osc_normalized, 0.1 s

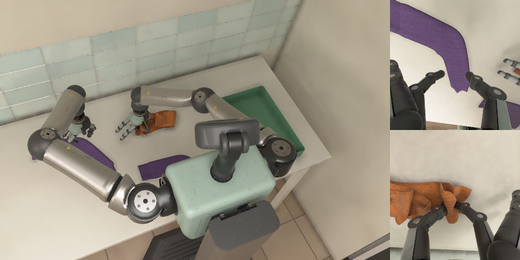R 617 75 820, 9 0 -100, -17 99 -2, 7, tips 0 -21 145, 23 102 129, 0 3 147, -23 103 129. L 579 341 922, 0 0 -100, 19 -98 0, 40, tips 0 29 145, 23 -103 129, 0 -28 146, -23 -103 129. Base. Camera -328 377 2364, 46 -30 -84, -39 -91 11

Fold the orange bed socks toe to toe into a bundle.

[0.000, 0.000, 0.000, 0.000, 0.000, 0.000, 1.00, 0.000, 0.063, -0.038, 0.000, -0.013, 0.013, 0.000, -0.082, -0.083, 0.000, -0.007, 0.007, 0.000, 0.000, 0.000, 0.000, 0.000, 0.000, 0.36, 0.000, 0.000, 0.000, 0.000, 0.000, 0.000, 0.000, 0.000, 0.000, 0.000, 0.000, 0.000, 0.000, 0.000, 0.000]
